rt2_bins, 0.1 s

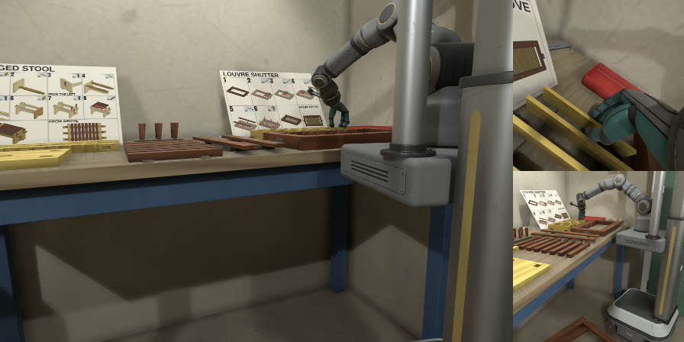R 629 22 834, 25 7 -97, 25 -97 0, 18, tips 12 24 104, 18 55 106, 3 55 105. Base. Camera -605 500 893, 98 -13 -17, -14 -99 -2

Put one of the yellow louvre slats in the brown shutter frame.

0 128 128 128 128 128 128 201 128 131 128 128 126 128 128 126 128 128 128 128
